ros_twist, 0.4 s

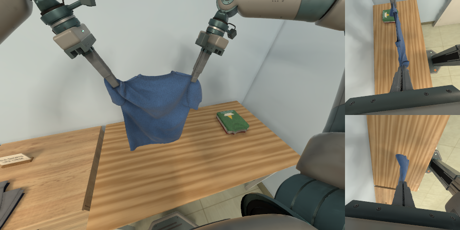R 561 -253 558, 0 35 -94, -100 0 0, 3. L 560 60 588, 0 -34 -94, -100 0 0, 3. Base. Head -17 43. Camera 136 -25 786, 70 -22 -69, -30 -95 0

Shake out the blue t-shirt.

right_twist: {linear: {x: -0.003, y: -0.005, z: 0.027}, angular: {x: -0.12, y: -0.01, z: -0.02}}
right_gripper: {position: 0.000}
left_twist: {linear: {x: 0.001, y: 0.011, z: -0.010}, angular: {x: 0.00, y: 0.00, z: 0.00}}
left_gripper: {position: 0.000}
cmd_vel: {linear: {x: 0.000, y: 0.000}, angular: {z: 0.000}}
head: {pan: 0.00, tilt: 0.00}
